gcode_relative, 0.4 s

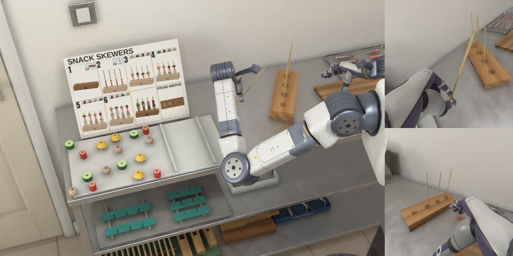R 468 117 153, -1 48 -88, 95 28 14, 96, tips 15 -12 123, 21 106 124, 4 106 125, -13 107 122, -28 104 102. L 443 452 132, -4 -29 -96, -100 6 2, 0, tips 15 -37 124, 16 -58 126, 7 -45 62, -10 -42 56, -22 -42 51. Base. Camera -885 645 1261, 72 -1 -69, -2 -100 -1

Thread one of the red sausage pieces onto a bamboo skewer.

T2 G91 G1 X31.1 Y-62.1 Z-1.2 A-10.6 B0.8 C-3.1 S0.6
